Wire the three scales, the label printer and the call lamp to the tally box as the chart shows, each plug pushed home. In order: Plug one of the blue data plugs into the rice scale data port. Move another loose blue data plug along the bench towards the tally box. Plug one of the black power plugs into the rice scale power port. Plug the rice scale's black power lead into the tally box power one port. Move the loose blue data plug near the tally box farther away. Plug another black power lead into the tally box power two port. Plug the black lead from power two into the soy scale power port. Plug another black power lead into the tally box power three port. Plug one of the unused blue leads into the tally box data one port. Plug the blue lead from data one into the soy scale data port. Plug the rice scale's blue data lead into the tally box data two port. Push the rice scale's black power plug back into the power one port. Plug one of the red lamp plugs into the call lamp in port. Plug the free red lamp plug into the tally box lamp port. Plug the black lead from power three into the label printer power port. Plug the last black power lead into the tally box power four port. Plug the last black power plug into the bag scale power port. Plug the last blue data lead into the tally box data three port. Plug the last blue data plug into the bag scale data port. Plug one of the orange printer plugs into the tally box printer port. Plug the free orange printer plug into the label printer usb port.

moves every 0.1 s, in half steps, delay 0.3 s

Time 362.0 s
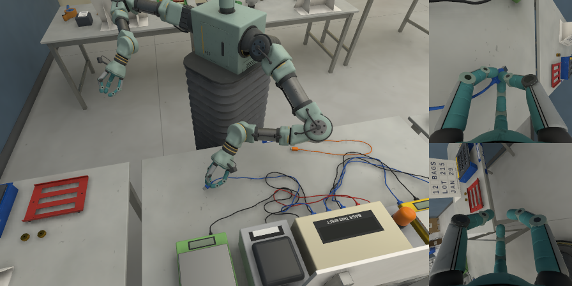C549 R365677491449567447547574548027t500479646i519511647m482511647e381612587 L485717386451568445455426450006t500504643i513495645m486494646e585662408

L448494413493426502500
L448498413492426501500
L451500413493426500500
L455504411493426500500i475505486
L462508411494430498500t500497499
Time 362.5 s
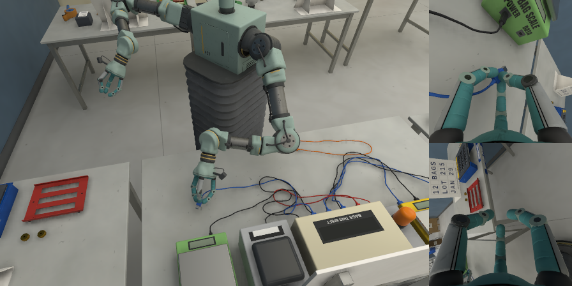C549 R365677492449567447547574548027t500479646i519511647m482511647e381612587 L476717367483564426485424437006t500504644i513495645m487494646e560680409

L474514415494448498500i475505485
L488516420496468499500
L499514432m526505484
L507506445499494502500t500498499
L508502463
